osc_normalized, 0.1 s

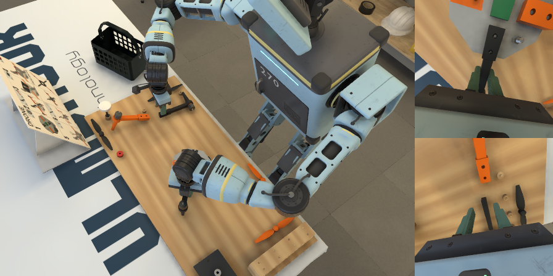R 389 -317 828, -3 -3 -100, -15 -99 3, 42. L 514 50 826, 0 -1 -100, -71 71 -1, 17. Base. Camera 815 453 1946, -37 -41 -83, -81 59 7

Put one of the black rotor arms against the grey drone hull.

[-0.012, -0.006, -0.044, -0.015, 0.013, 0.000, 0.23, 0.000, 0.000, 0.000, 0.000, 0.000, 0.000, 0.23, 0.000, 0.000, 0.000]
